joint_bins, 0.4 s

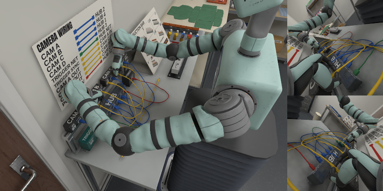R joints 56 12 -7 58 99 -122 -25, 551 -88 137, -4 -1 -100, -4 100 0, 0, tips 16 31 90, 16 46 91, 6 38 52. L joints 59 35 -39 63 123 -99 -36, 543 138 134, -1 0 -100, 8 100 0, 0, tips 16 -30 90, 16 -46 91, 5 -38 53. Torso joints 330. Base. Camera 140 629 829, 24 -65 -72, -94 -35 0

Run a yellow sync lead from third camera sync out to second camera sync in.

128 128 128 128 128 128 128 0 128 128 128 128 128 128 128 128 128 129 128 128 127 127 130 130 1 128 128 128 128 128 128 128 128 128 128 128 128 128
